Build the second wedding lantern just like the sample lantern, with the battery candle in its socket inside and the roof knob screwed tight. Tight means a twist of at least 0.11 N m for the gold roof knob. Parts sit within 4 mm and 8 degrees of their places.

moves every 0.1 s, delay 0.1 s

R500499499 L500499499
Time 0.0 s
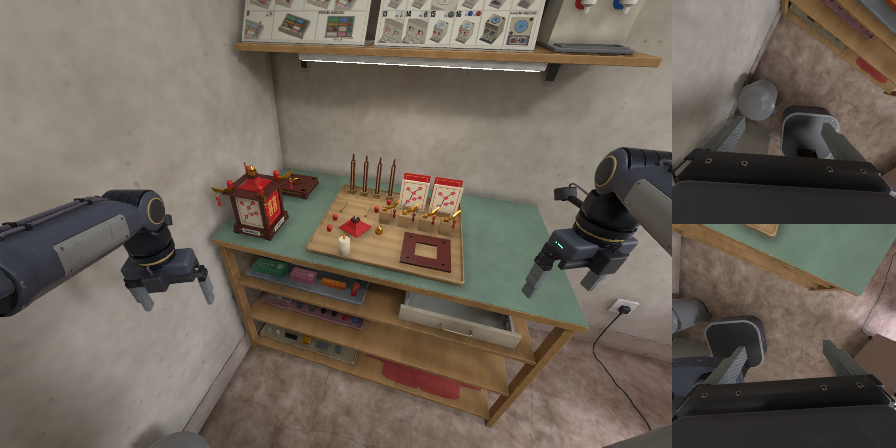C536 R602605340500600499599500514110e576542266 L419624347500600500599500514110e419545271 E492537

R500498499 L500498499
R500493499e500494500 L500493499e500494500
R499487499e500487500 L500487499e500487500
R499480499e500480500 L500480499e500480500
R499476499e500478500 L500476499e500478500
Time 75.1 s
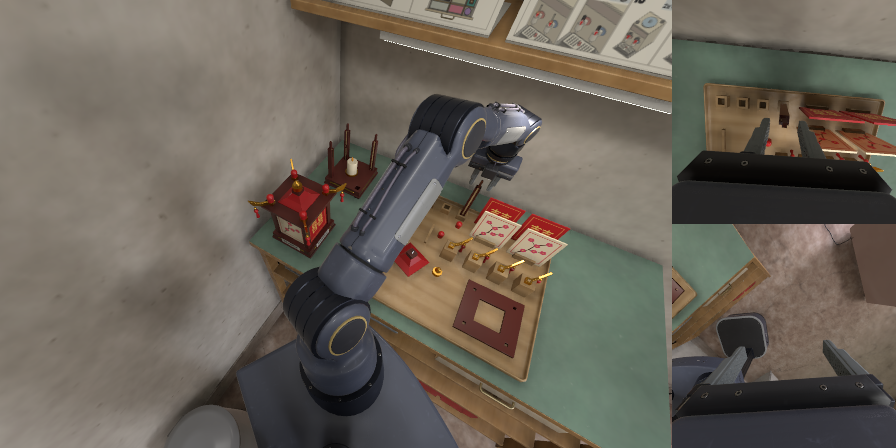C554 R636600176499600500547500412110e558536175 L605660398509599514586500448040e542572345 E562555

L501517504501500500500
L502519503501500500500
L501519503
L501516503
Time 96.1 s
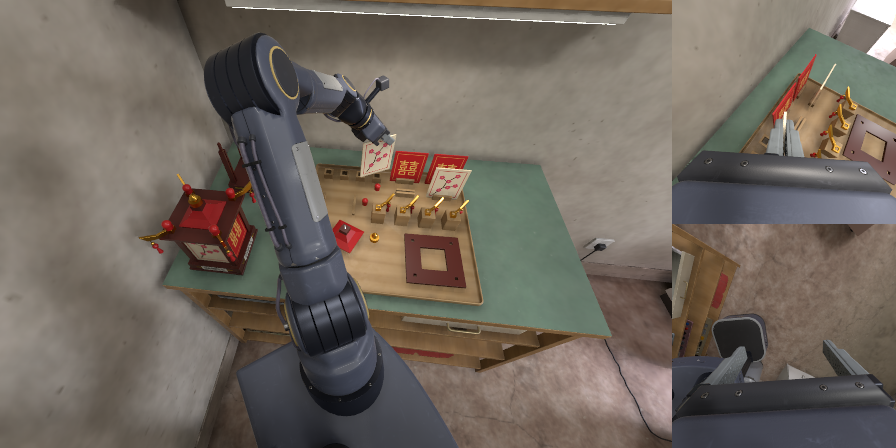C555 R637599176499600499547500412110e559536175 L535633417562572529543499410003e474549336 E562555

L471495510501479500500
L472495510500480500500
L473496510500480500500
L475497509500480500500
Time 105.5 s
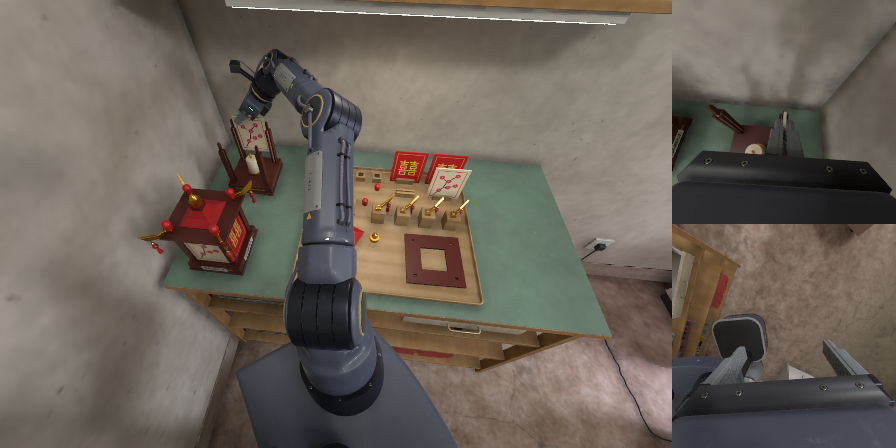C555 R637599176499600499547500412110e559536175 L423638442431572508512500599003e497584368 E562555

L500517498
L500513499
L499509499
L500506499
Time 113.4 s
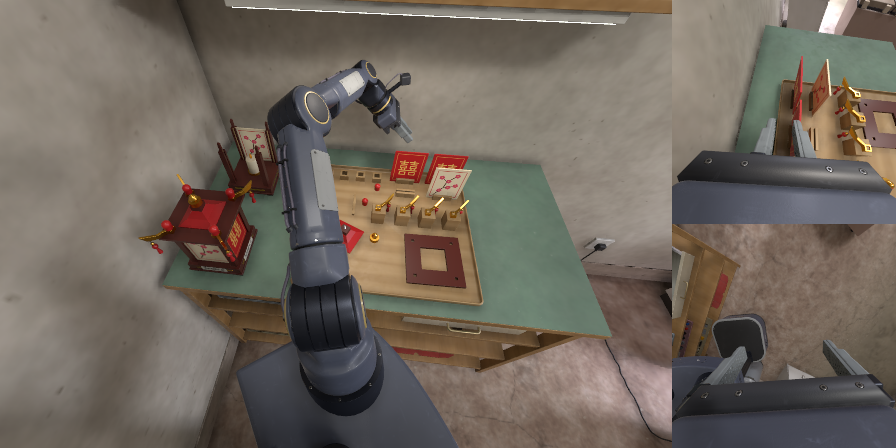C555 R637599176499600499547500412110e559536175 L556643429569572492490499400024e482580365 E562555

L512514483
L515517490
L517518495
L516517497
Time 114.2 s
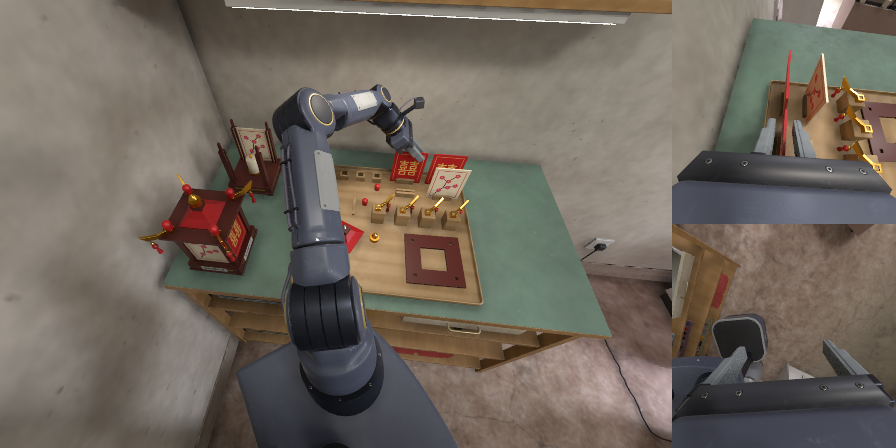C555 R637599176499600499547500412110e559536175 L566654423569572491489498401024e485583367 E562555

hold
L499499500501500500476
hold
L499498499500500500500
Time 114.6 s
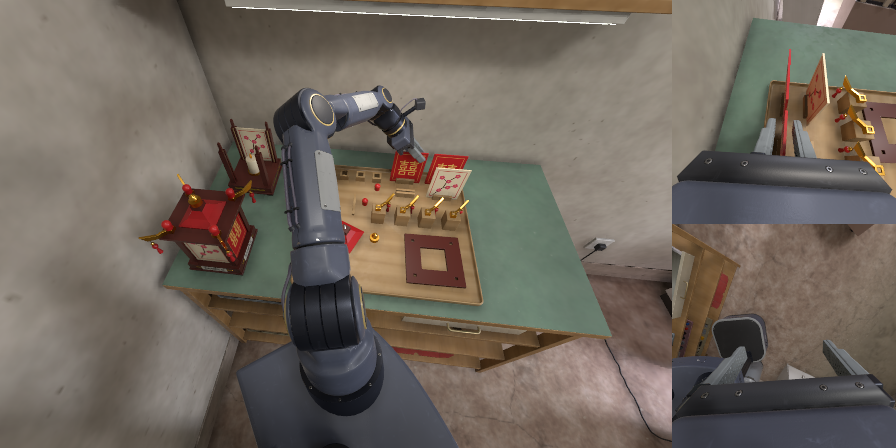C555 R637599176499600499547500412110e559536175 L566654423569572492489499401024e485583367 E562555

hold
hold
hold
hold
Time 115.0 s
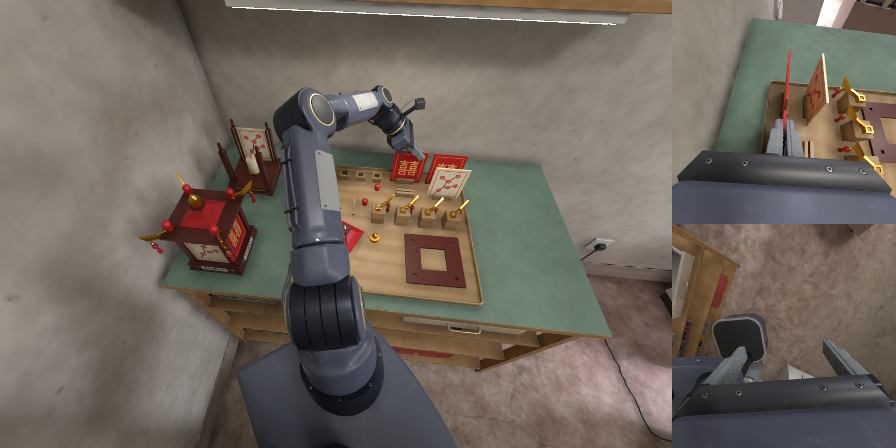C555 R637599176499600499547500412110e559536175 L566654423569572491489499401003e485583367 E562555

hold
L499481500501498500500
L497464501501494500500
L487461502501488500500
L475472503500483500500
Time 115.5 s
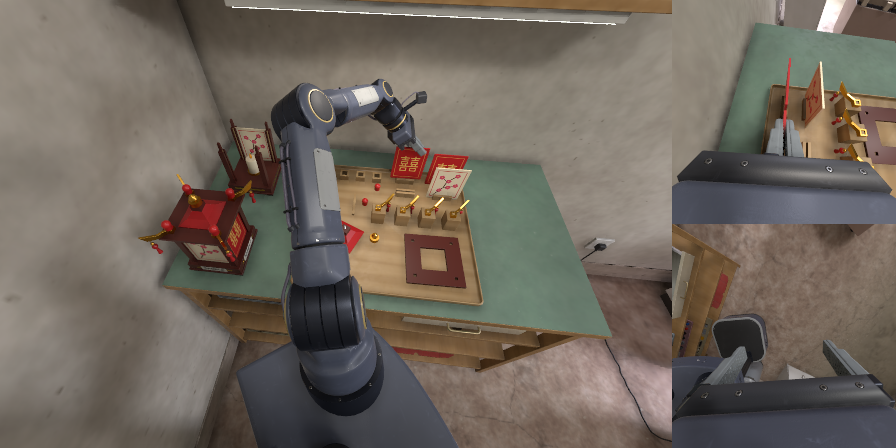C555 R637599176499600499547500412110e559536175 L566647423569572494492499400003e484579364 E562555

R499500499 L463479505500481500500
L454482506500481500500
L449483506500481500500
L448483506500481500500
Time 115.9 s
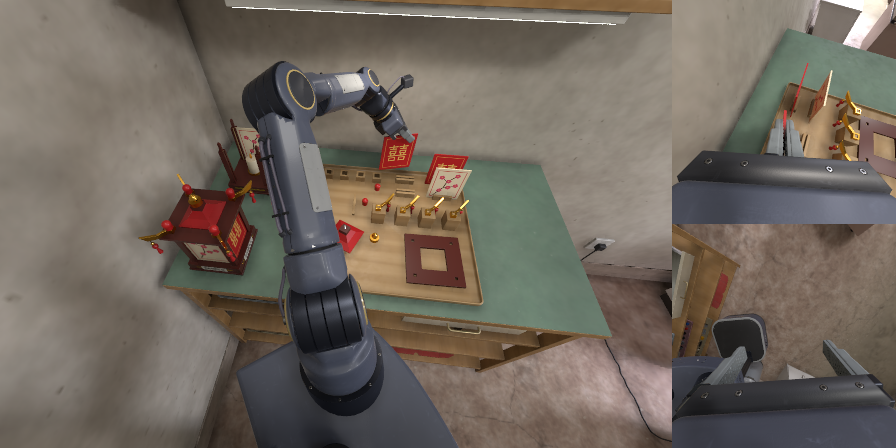C555 R637599176499600499547500412110e559536175 L552638425568572512518499402003e476566355 E562555

L451481505500481500500
L456481504500481500500
L458480504500481500500
L459479503500481500500
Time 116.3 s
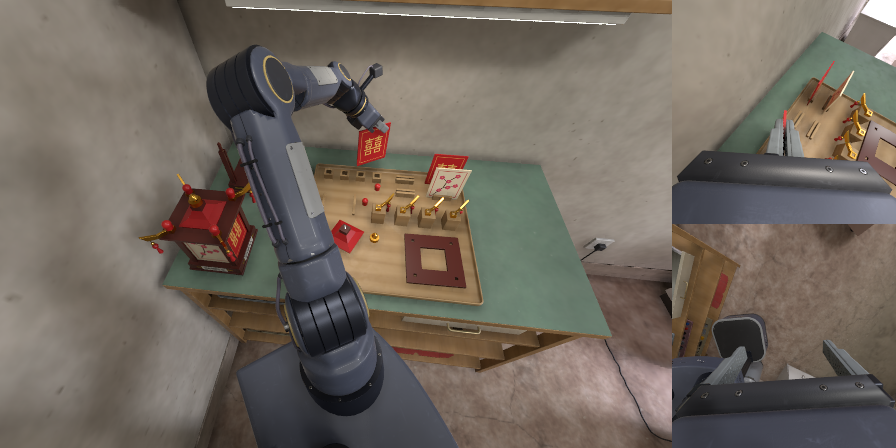C555 R637599176499600499547500412110e559536175 L532631428563572530544499410003e471555343 E562555

L460480503500481500500
L459480503500480501500
L458479502500480500500
L458479502500481500500
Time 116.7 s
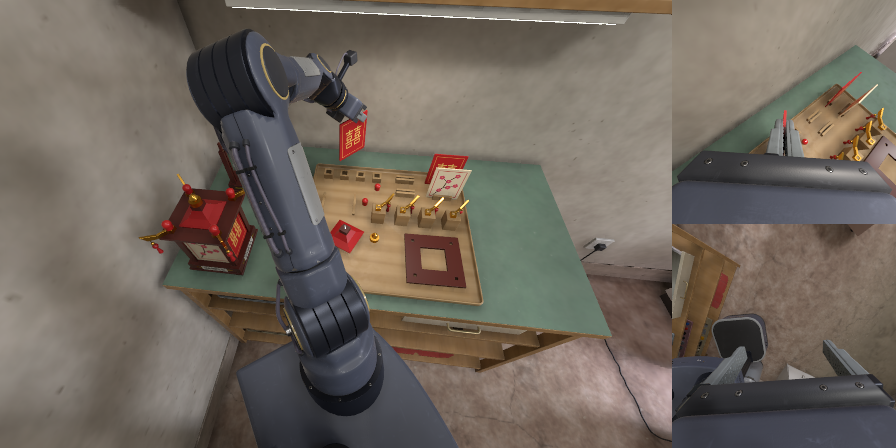C555 R637599176499600499547500412110e559536175 L515623429552572546567499425003e472547332 E562555

L457481502500481500500
L455481503500481500500
L454482503500481500500
L453483503500482501500
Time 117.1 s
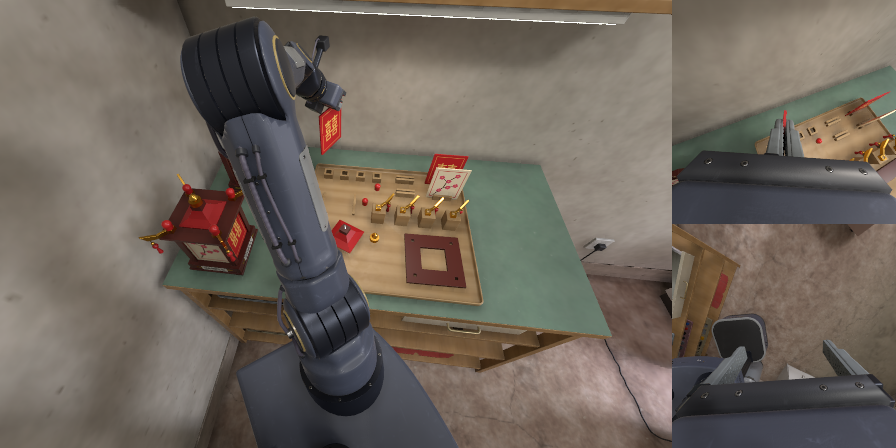C555 R637599176499600499547500412110e559536175 L498615430537572558585499447003e476541324 E562555

L451484504500484501500
L450484504500486500500
L447485504500487500500
L445485504500487500500
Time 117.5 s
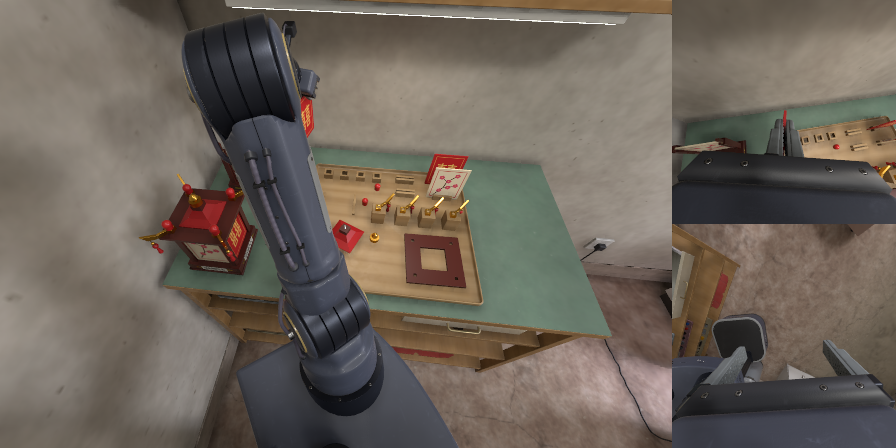C554 R637599176499600499547500412110e559536176 L478608432523572565595499468003e478539321 E562555

L446489505500488500500
L446492505501489500500
L446495505501493500500
L447496505500497500500e479512512
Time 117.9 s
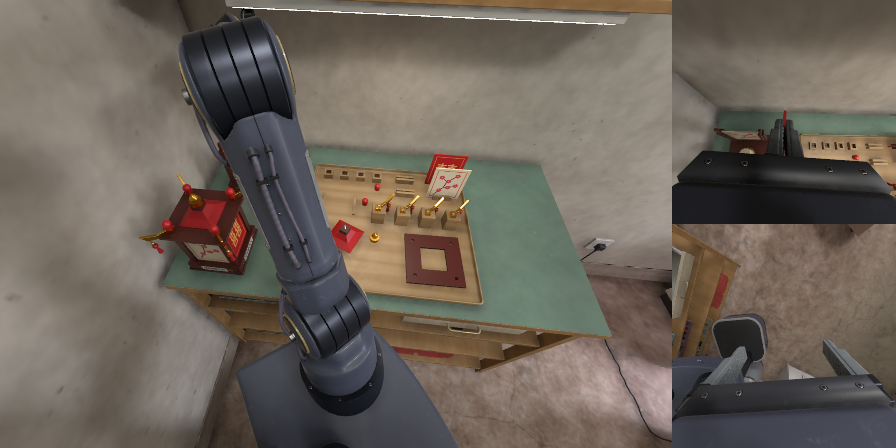C555 R637599176499600500547500412110e559536175 L453603434510572569599499486003e474541324 E562555

L447497505
L446498505500499500500
L448498506
L449499506501499501500
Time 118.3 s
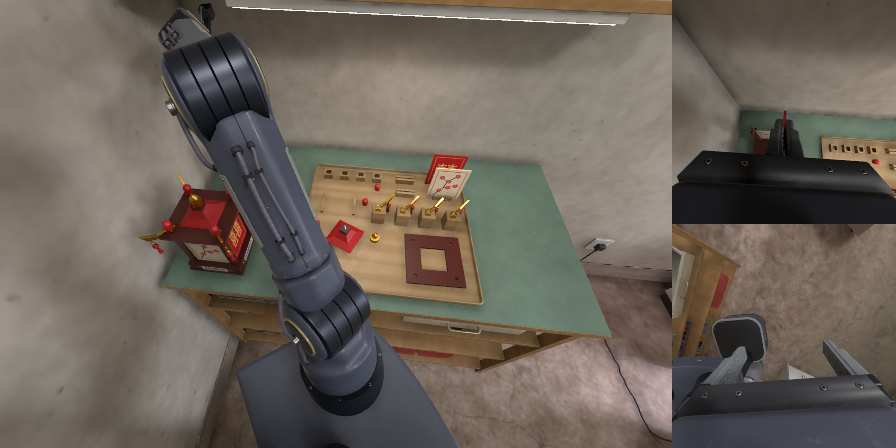C555 R637599176499600500547500412110e559536175 L434602436510573568599499487003e466547328 E562555

L457500505
L469502503
L481505502
L490509501
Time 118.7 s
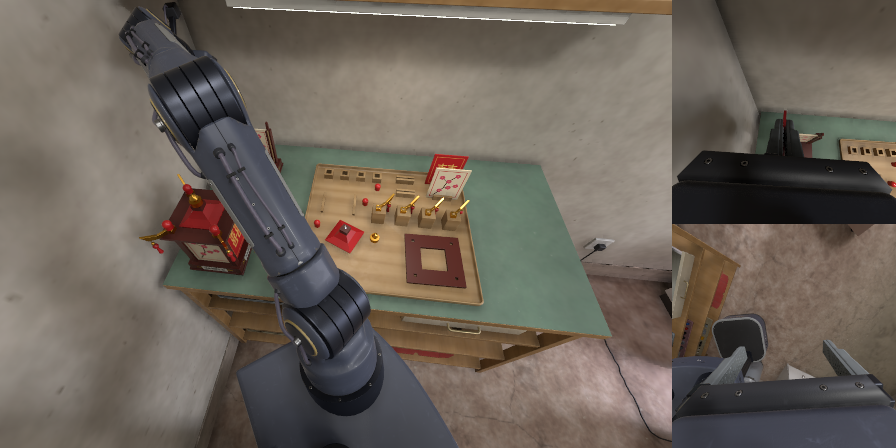C555 R637599176499600500547500412110e559536175 L416603438509572569599500488003e457555334 E562555

L496514500
L500518499
L501517499
L501514499
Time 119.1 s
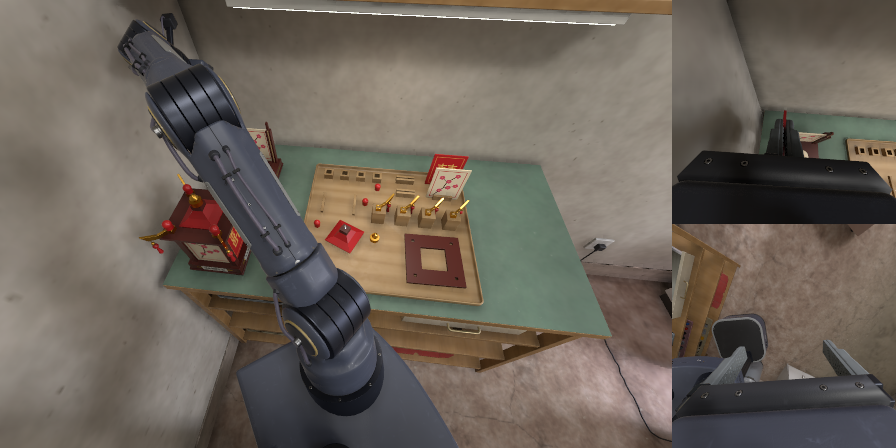C555 R637599176499600499547500412110e559536175 L414610438508572569599500488003e455558335 E562555

L500509499
L500505499
L500501499
hold
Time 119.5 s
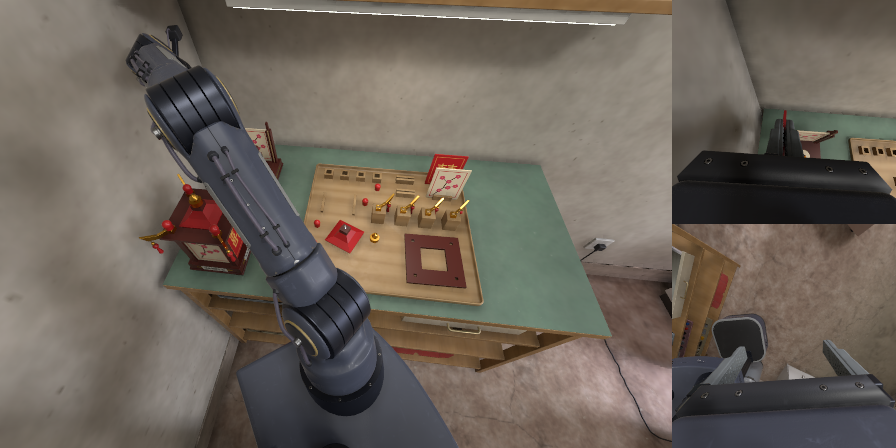C555 R637599176499600499547500412110e559536175 L414613439508572569599500488003e454558335 E562555

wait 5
L501499499
hold
hold
L500499500
hold
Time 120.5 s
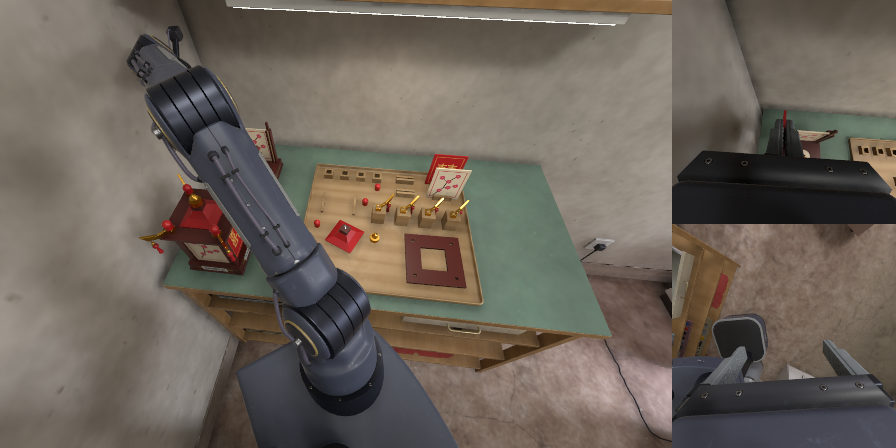C555 R637599176499600499547500412110e559536175 L414613438508572569599500488003e454558335 E562555

hold
L502499500
L504500502499500500500
L506500502
L507500500499500500500
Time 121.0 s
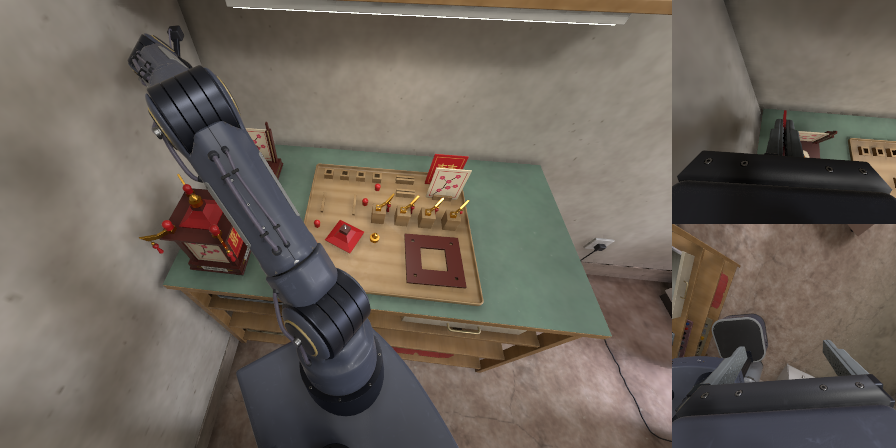C555 R637599176499600499547500412110e559536175 L415613439508572569599500488003e454558336 E562555

L506499499
L506499499499500500500
L505499499
L505499499
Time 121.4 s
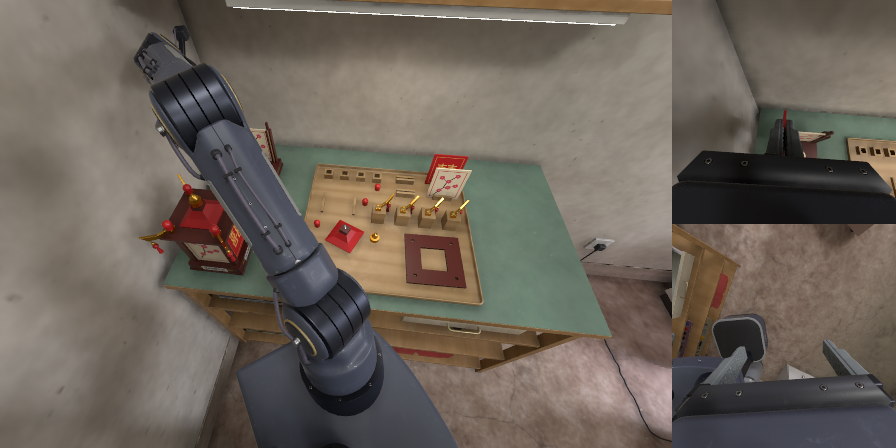C555 R637599176499600499547500412110e559536175 L417614440508573568599500488003e456557336 E562555

hold
hold
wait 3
L499499499
L498499499
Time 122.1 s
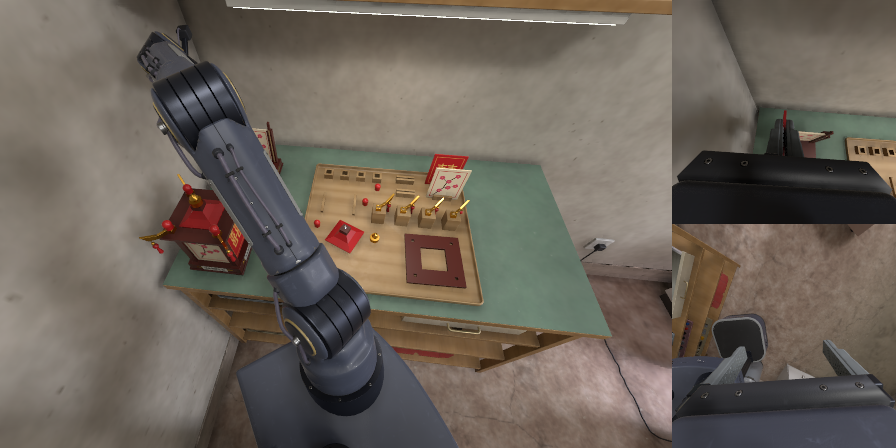C555 R637599176499600499547500412110e559536175 L418614439508574567599500488003e456557336 E562555

L497499500
L496499500
L496499499
L496499499
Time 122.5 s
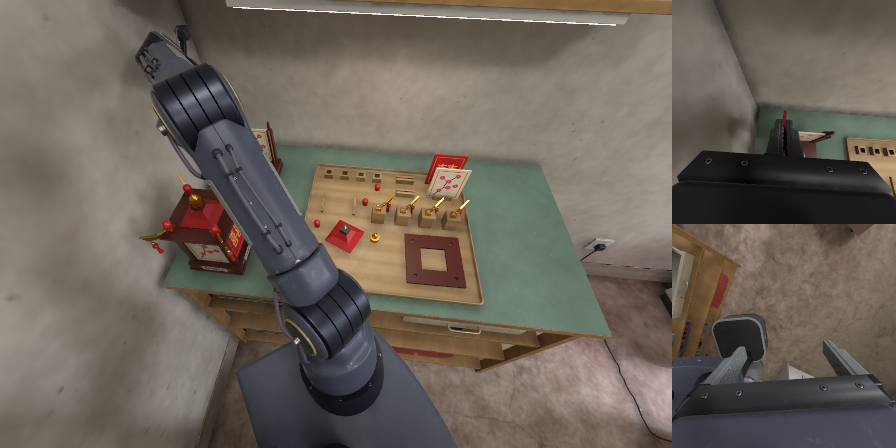C555 R637599176499600499547500412110e559536175 L417614440508574567599500488003e456558336 E562555

L497499498
hold
L499499498
hold
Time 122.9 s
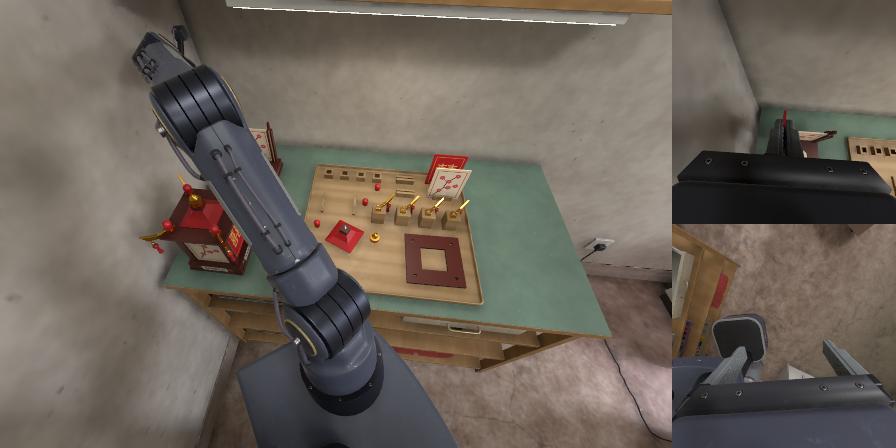C555 R637599176499600499547500412110e559536175 L416614439508574567599500488003e455558336 E562555

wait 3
L500490498
L500482498501500500500
L500479498502500500500
L502482498
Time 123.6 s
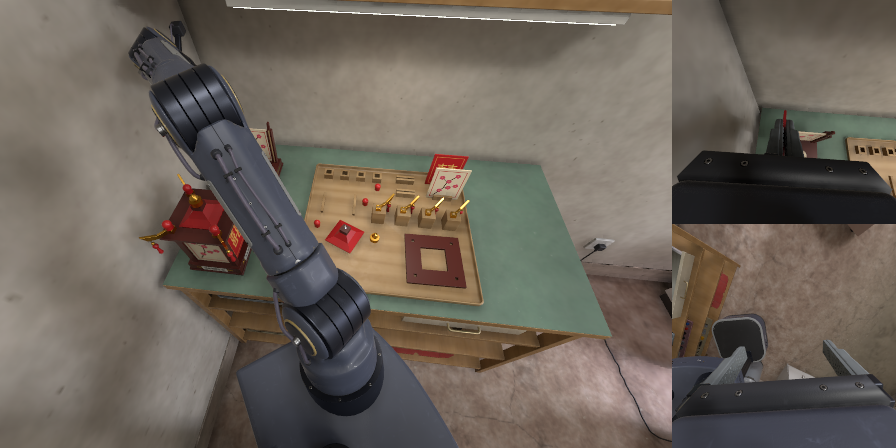C555 R637599176499600499547500412110e559536175 L416611439508573568599500488003e456557336 E562555

L504488498
L505494498
L504499498
L503500498
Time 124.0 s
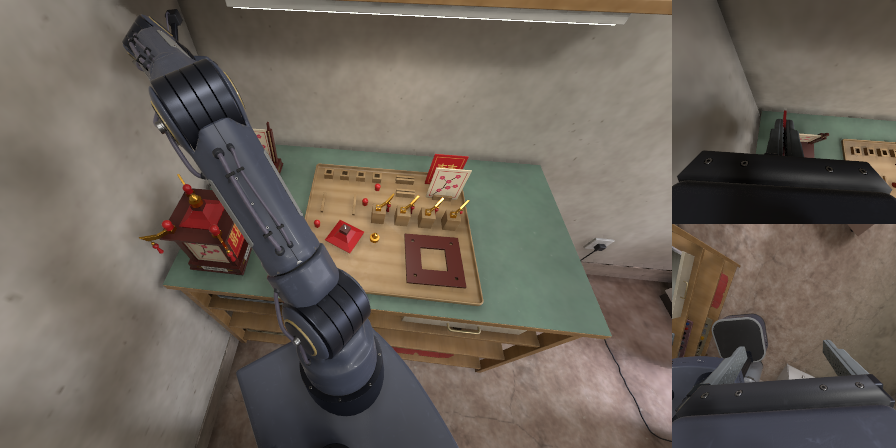C555 R637599176499600499547500412110e559536175 L417606439508572568599500488003e457556334 E562555

L502502499
L501504499
L500508499
L499509499
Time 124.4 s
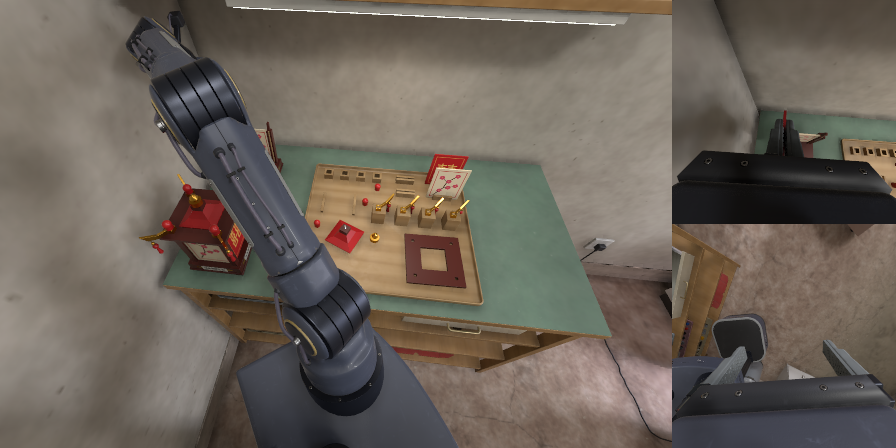C555 R637599176499600499547500412110e559536175 L418607438508572569599500488003e457555334 E562555

L500510500
L500510500
L501509501499500500500
L500506501
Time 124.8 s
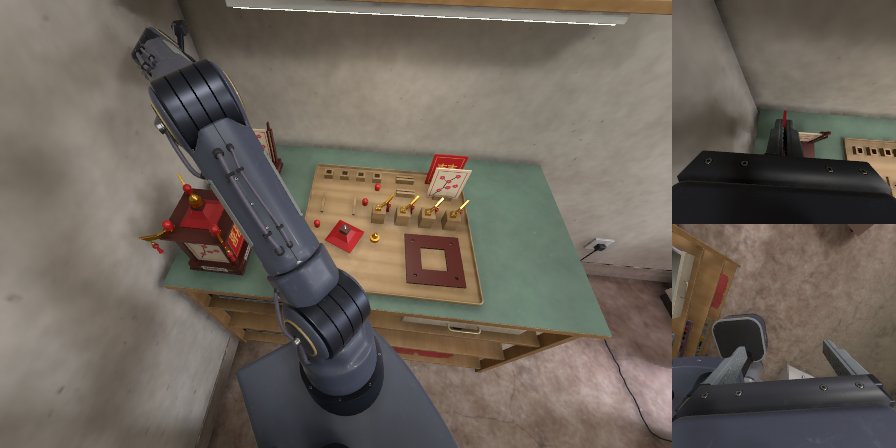C555 R637599176499600499547500412110e559536175 L418611439508572569599500488003e457556335 E562555

L500504500499500501500
L500502499
hold
hold
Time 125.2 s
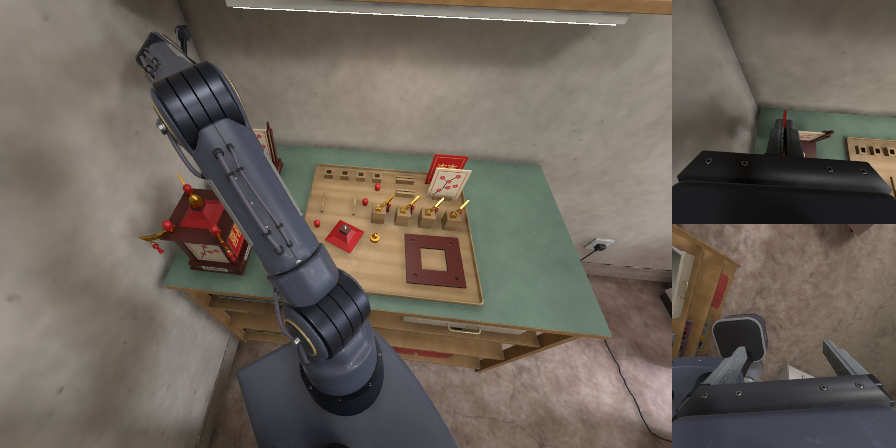C555 R637599176499600499547500412110e559536175 L418614439508573568599500488003e457557335 E562555

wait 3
L500500499
L500501499499501499500
L501502499
L501502500
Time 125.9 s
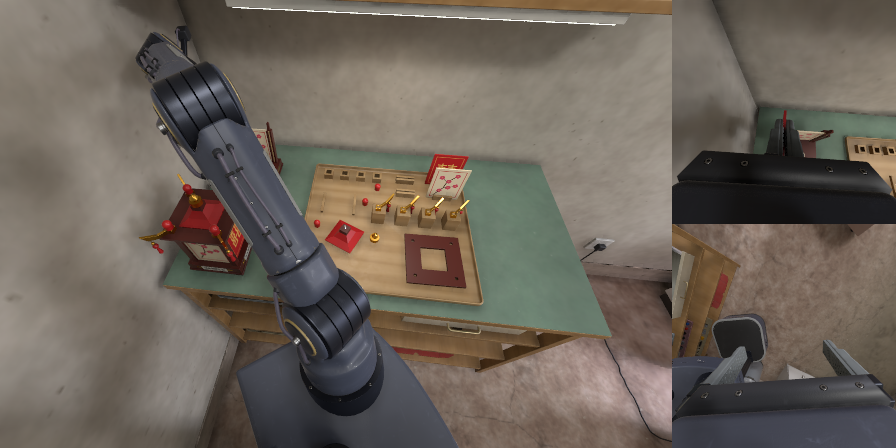C555 R637599176499600499547500412110e559536175 L418614439509574567599500487003e456557336 E562555

L500501499501500500500
hold
L500500498502500500500
L500500498502500500500
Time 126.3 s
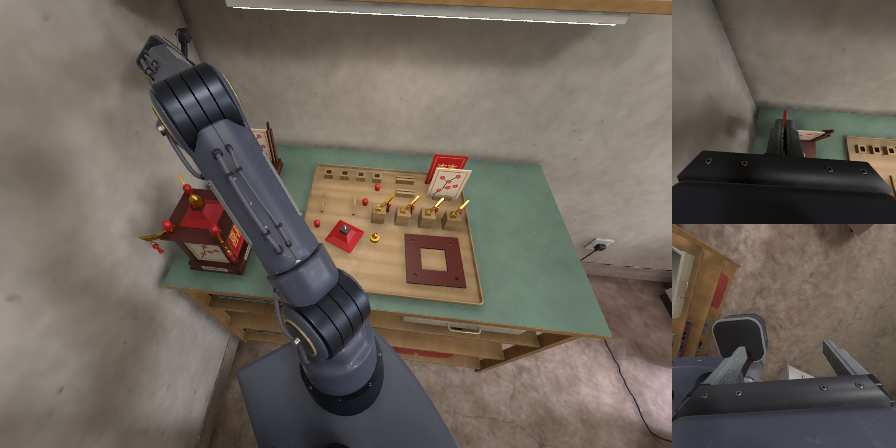C555 R637599176499600499547500412110e559536175 L418615439509573568599500487003e456557335 E562555

L500501498
L500501498
hold
L500500499
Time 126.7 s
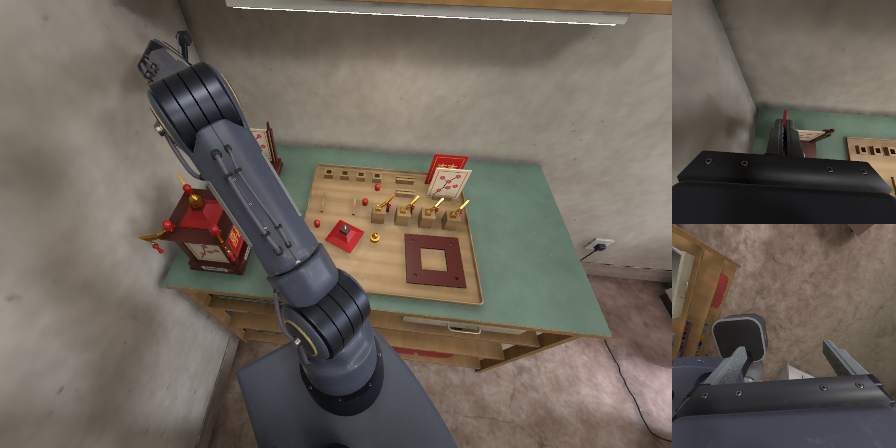C555 R637599176499600499547500412110e559536175 L418616439509572569599500487003e456557335 E562555

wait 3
L500503499
L500507499
L500511499
L499512500
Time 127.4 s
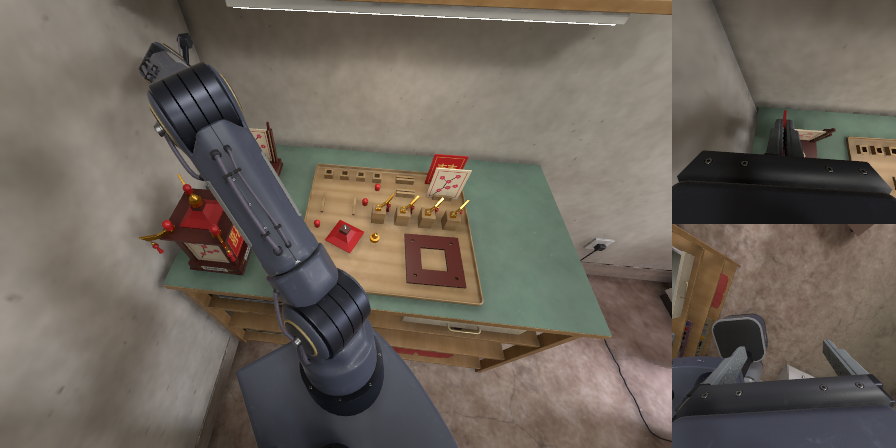C555 R637599176499600499547500412110e559536175 L418618439509572568599500487003e455557335 E562555

L500514499
L500515499
L500514499
L500512499
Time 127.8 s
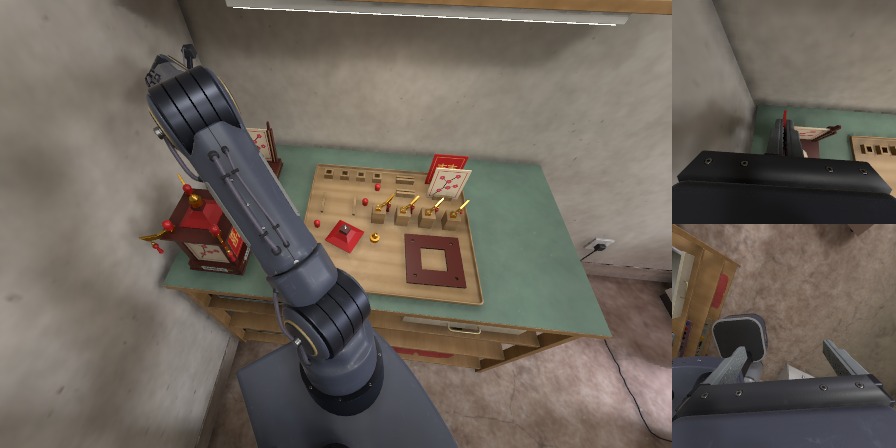C555 R637599176499600499547500412110e559536175 L418623439509572569599500487003e454559336 E562555

L500506499
hold
hold
L500506499
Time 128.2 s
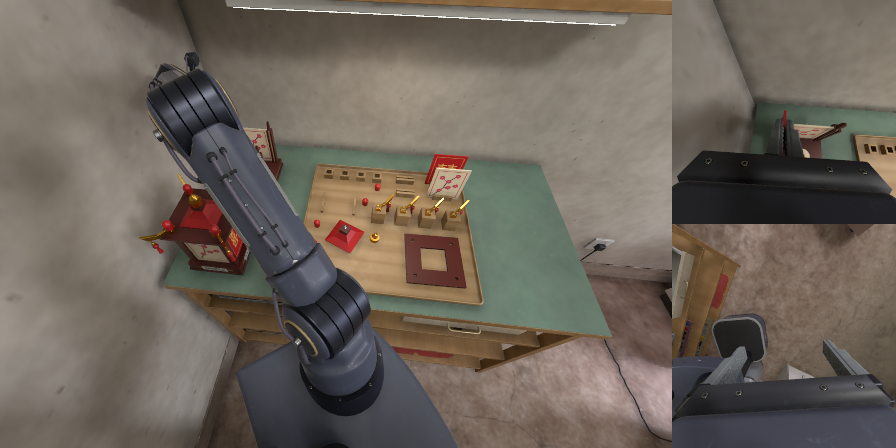C555 R637599176499600499547500412110e559536175 L418627439509572569599500487003e453560336 E562555

L500515499
L500520499
L500521499e491508500
L501521499
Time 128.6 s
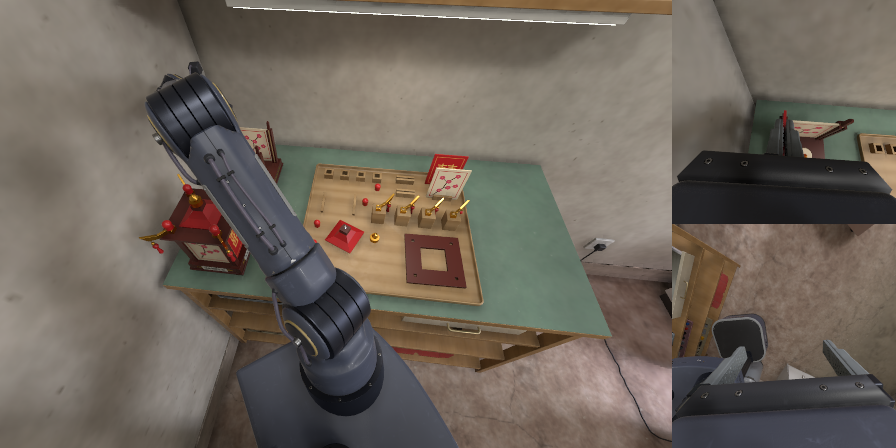C555 R637599176499600499547500412110e559536175 L418633439509572569599500487003e452561337 E562555

L500521499
L500518500
L500516499
L500513499
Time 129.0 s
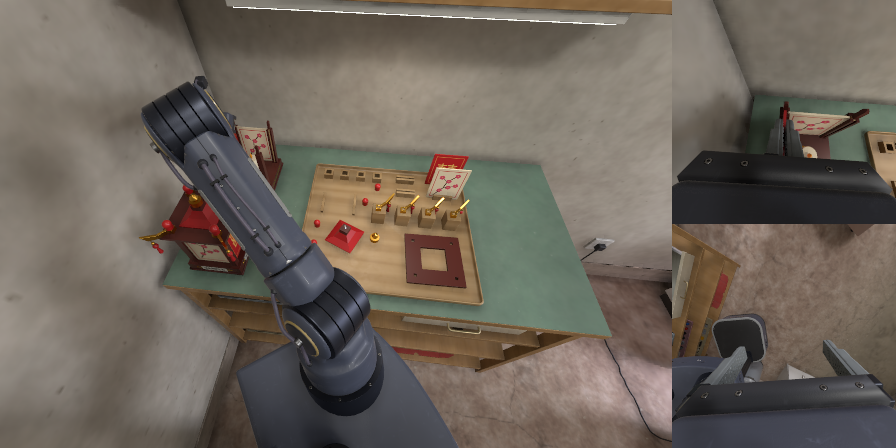C555 R637599176499600499547500412110e559536175 L418642439509572568599500487003e449565337 E562555

L500510500
L500506500
L500504500
hold
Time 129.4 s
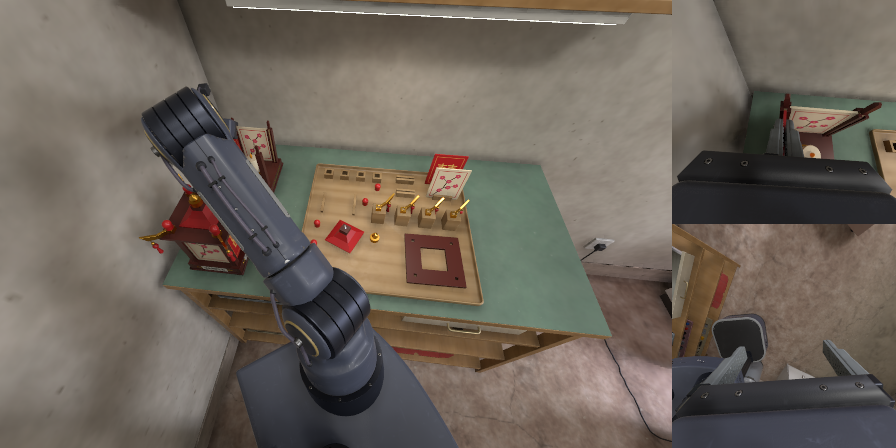C555 R637599176499600500547500412110e559536175 L418646439509573568599500487003e447567338 E562555

hold
hold
L500498500501500500521
hold
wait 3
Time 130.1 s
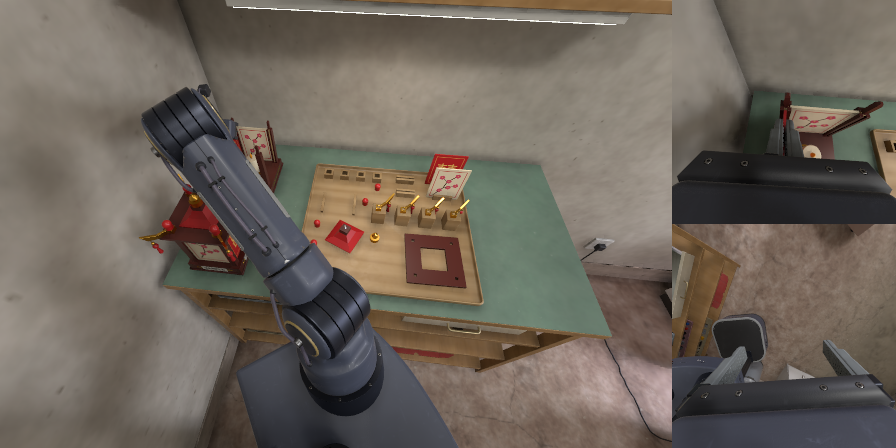C555 R637599176499600499547500412110e559536175 L418646439509572568599500487008e447567338 E562555

L500500499
hold
hold
hold
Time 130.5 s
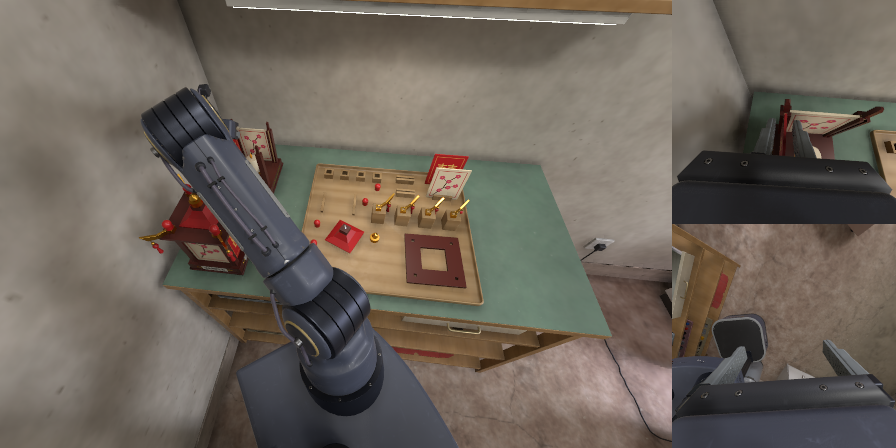C555 R637599176499600499547500412110e559536175 L418646439509572569599500487024e447567338 E562555

hold
L499489489
L499477480
L501462477499503500500
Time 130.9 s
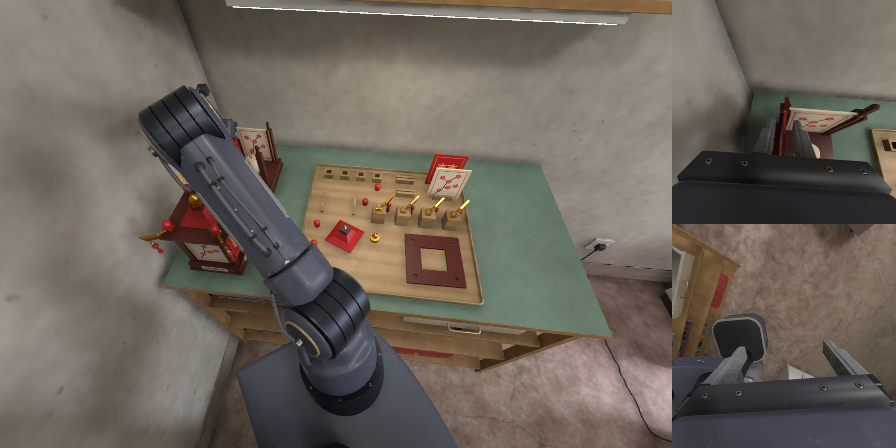C555 R637599176499600499547500412110e559536175 L417642435509572569599500488024e448563335 E562555

L507456481498506500500e523474491
L517458486498510501500e527477496
L529464490498514501500
L536479493498516500500
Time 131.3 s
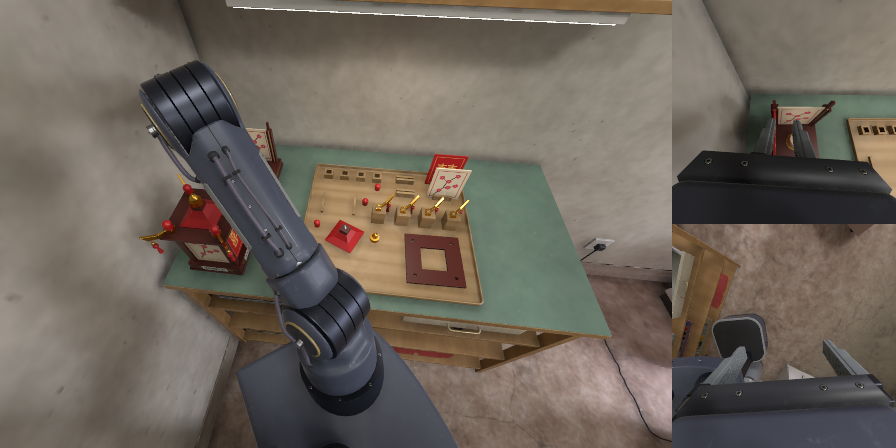C554 R637599176499600499547500412110e559536175 L422627429515574566597500477024e455555332 E562555

L540487495499518500500
L543494496499519500500
L544495496500519500500
L548496496500520499500
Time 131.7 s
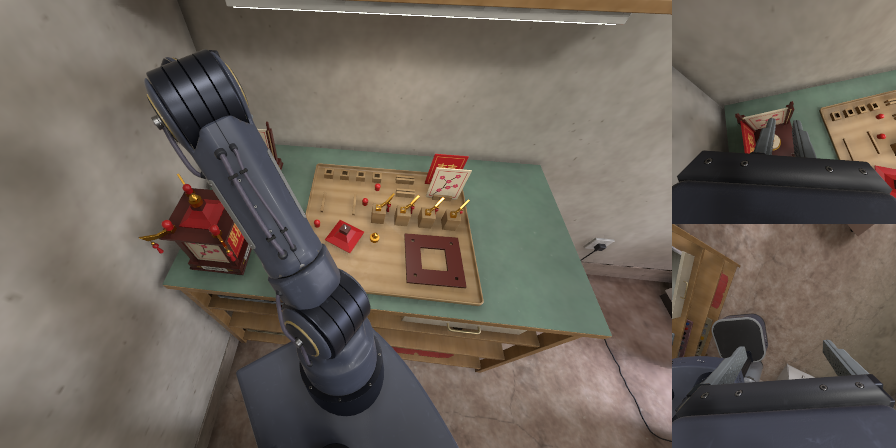C555 R637599176499600499547500412110e559536175 L439622428531575559589500454024e460551331 E562555

L549498495500519499500
L548498496500519500500
L550498496500519500500
L551499496500519499500
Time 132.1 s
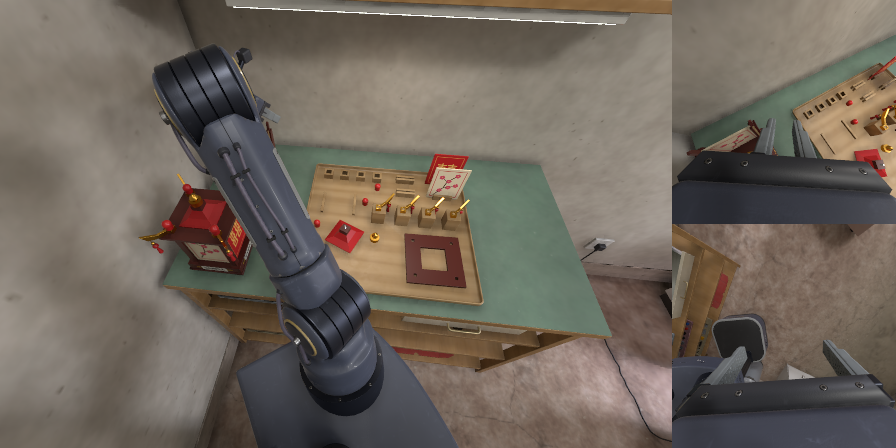C555 R637599176499600499547500412110e559536175 L459622426546575548573500431024e462550331 E562555

L551501496500518499500
L553504496500518499500
L554506496500518499500
L555507496500518499500
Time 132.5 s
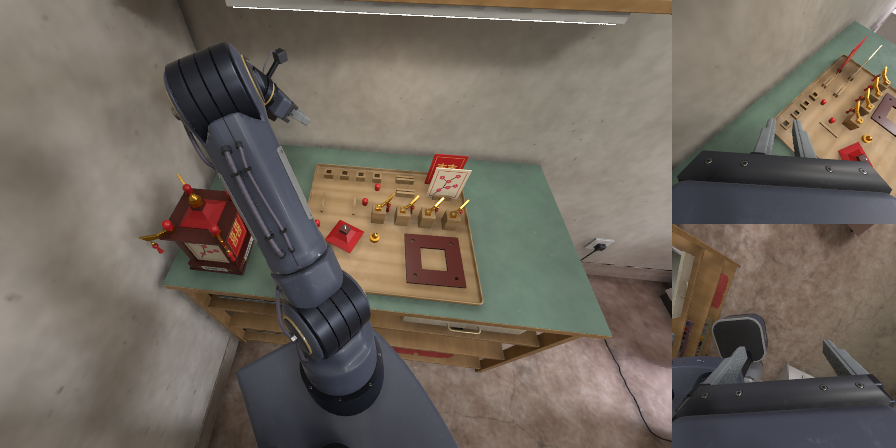C555 R637599176499600499547500412110e559536175 L480623425557574535553499415024e464550333 E562555

L556507496501518499500
L557509496501518499500
L557511496500518499500e502514518
L557511496500518499500
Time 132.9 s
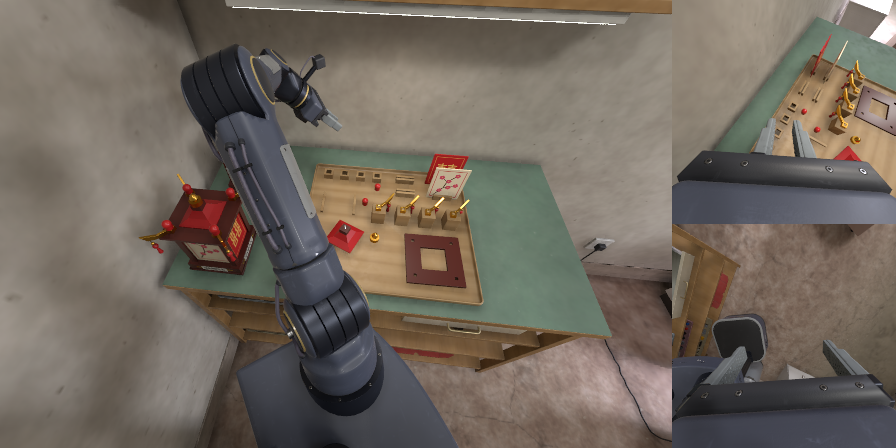C555 R637599176499600500547500412110e559536175 L504626424565573519529499404024e466553339 E562555

L554510497500517499500
L555510496501517499500
L554510496501516499500
L553509496500511500500
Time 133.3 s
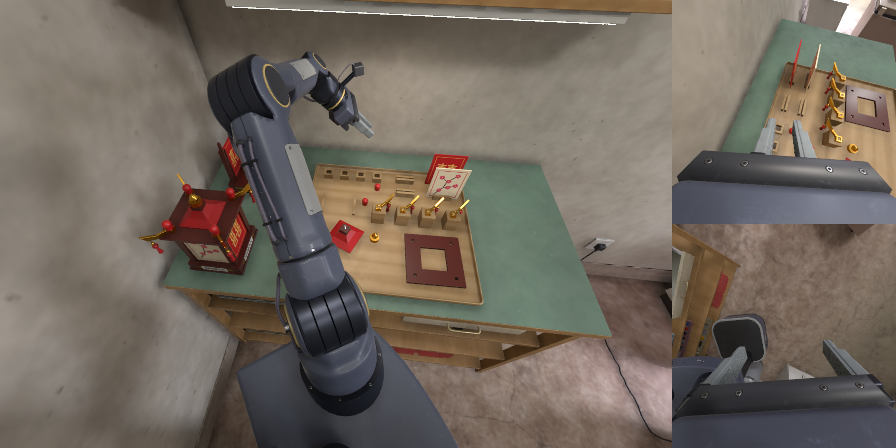C555 R637599176499600499547500412110e559536175 L526631423569572503505499400024e469561348 E562555

L553509497500506500500
L553510497500503500500
L552510497500502500500
L552510497500503500500
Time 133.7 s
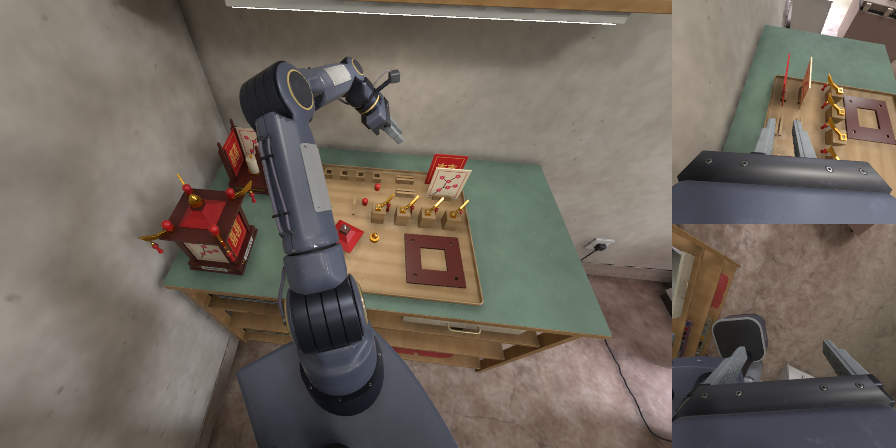C555 R637599176499600499547500412110e559536175 L549636422569572496495499400024e477566356 E562555

L551511497500503500500
L550511497500502499500
L551510497500502499500
L546509497500502500500
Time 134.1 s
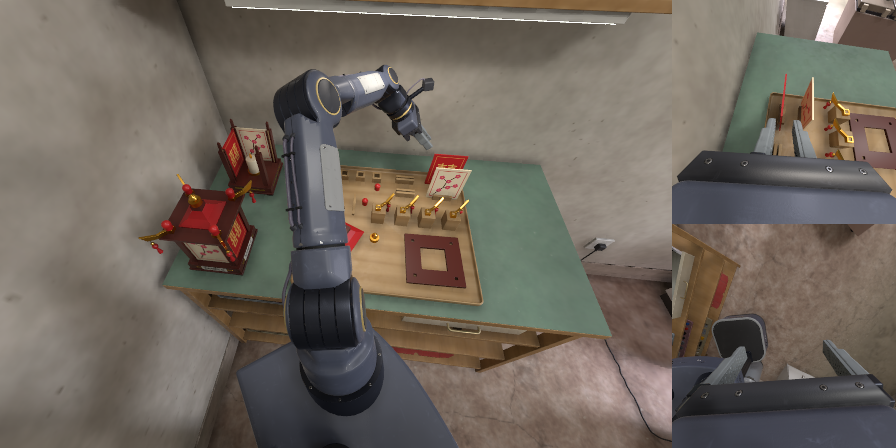C555 R637599176499600499547500412110e559536175 L573641421569572493491498400024e491574363 E562555

L538508497500502500500
L527505498
L517503498
L507500499501500500500
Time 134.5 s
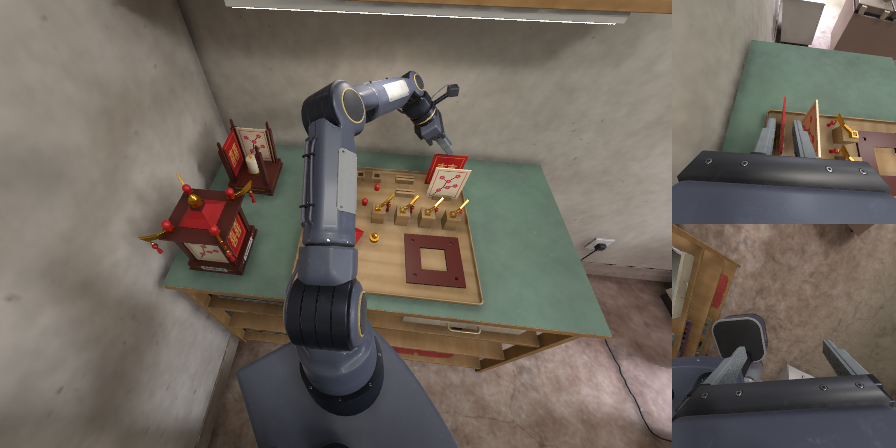C555 R636599176499600499547500412110e558536175 L585644421569572491489498401024e498579365 E562555

L502500499
hold
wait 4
L498499499
hold
